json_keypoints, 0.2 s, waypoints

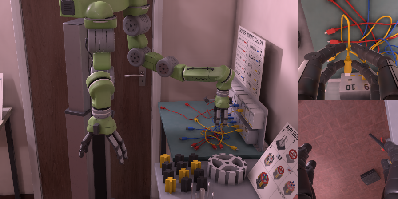R 297 -618 265, 0 0 -100, 100 7 0, 126, tips 18 -74 147, 18 74 147, -18 74 147, -18 -74 147. L 567 113 119, -2 0 -100, -37 93 0, 7, tips 19 12 146, 18 -12 147, -18 -14 147, -18 13 147. Base. Camera 847 -1629 918, -33 87 -37, 93 36 1
{"right": {"points": [297.1, -618.2, 384.6, 224.0, -623.2, 264.7, 369.8, -612.9, 264.5], "thumb": [18.4, -73.8, 146.7], "index": [18.4, 73.7, 146.7], "middle": [-18.4, 73.7, 146.7], "ring": [-18.4, -73.7, 146.7]}, "left": {"points": [569.2, 113.0, 239.1, 562.3, 125.5, 119.1, 572.3, 100.1, 119.0], "thumb": [18.6, 11.6, 146.3], "index": [18.4, -11.6, 146.7], "middle": [-18.4, -13.5, 147.2], "ring": [-18.4, 13.1, 147.1]}, "base": [0.0, 0.0, 0.000]}

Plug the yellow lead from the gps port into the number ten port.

{"right": {"points": [296.8, -617.9, 384.6, 223.8, -622.8, 264.7, 369.6, -612.6, 264.6]}, "left": {"points": [587.6, 123.6, 206.4, 580.3, 134.7, 86.4, 591.5, 110.0, 86.4], "thumb": [18.6, 11.3, 146.3], "index": [18.4, -11.1, 146.4], "middle": [-18.4, 4.5, 139.2], "ring": [-18.4, -4.9, 139.1]}, "base": [-0.1, 0.0, 0.000]}
